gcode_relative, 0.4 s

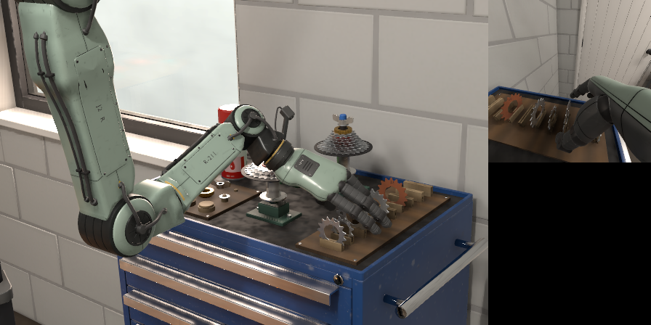R 614 83 56, 53 12 -84, 31 -95 6, 109, tips 20 16 149, 27 127 148, 5 161 140, -19 155 133. Base. Camera -190 -1109 656, 42 85 -33, 89 -46 -5

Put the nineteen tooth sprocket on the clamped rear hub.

G91 G1 X0.1 Y0.1 Z-10.1 A0.0 B0.0 C0.0 S108.9
